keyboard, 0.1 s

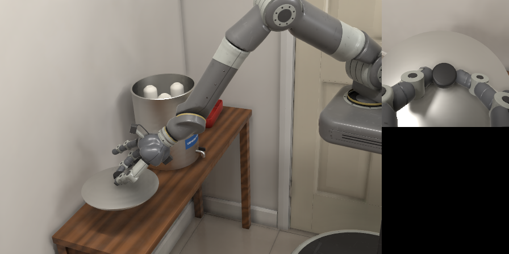R -267 804 1240, -80 60 -5, -6 0 100, 27, tips 0 -28 175, 30 102 173, 0 22 178, -30 96 176. Base. Camera 1640, -3 47 88, 100 7 0

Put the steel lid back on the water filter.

> d3 r21 w9 e1 x15 index 0 -1 1
